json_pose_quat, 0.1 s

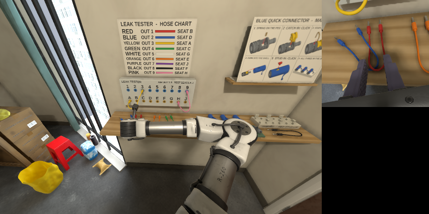R 747 114 955, 83 8 -56, 10 -100 0, 27. Base. Camera 259 -5 1365, 84 -5 -54, -6 -100 0
{"arm": {"position": [0.747, 0.114, 0.955], "rotation": [0.024, -0.881, -0.043, -0.470], "gripper": 0.027}, "base": [0.000, 0.000, 0.000]}

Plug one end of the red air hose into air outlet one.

{"arm": {"position": [0.771, 0.086, 0.917], "rotation": [0.048, -0.870, -0.083, -0.484]}}
